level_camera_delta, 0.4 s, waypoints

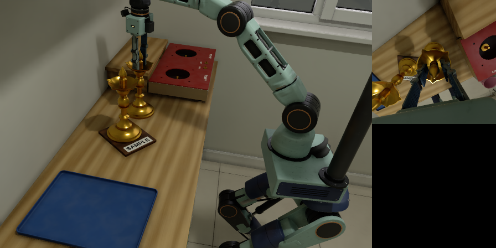R -136 514 1148, -1 100 1, 43 -1 90, 40. Base. Camera 739, 5 57 82, 100 -9 0

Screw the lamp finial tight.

R501500500500450500500 B500500500
